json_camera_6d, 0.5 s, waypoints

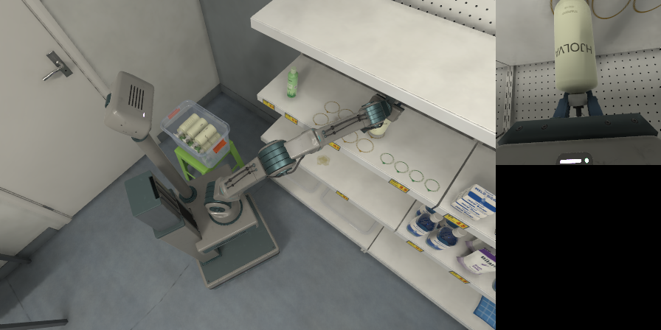R 561 -238 1003, 68 -32 65, -68 -62 40, 28. Base. Camera 1890, -9 -46 -88
{"arm": {"position": [0.561, -0.238, 1.003], "rotation": [-0.272, 0.719, 0.640, -0.676, -0.616, 0.404], "gripper": 0.028}, "base": [0.000, 0.000, 0.000]}

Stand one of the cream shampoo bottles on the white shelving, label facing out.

{"arm": {"position": [0.561, -0.235, 1.009], "rotation": [-0.270, 0.713, 0.647, -0.677, -0.618, 0.399], "gripper": 0.001}, "base": [0.000, 0.000, 0.000]}
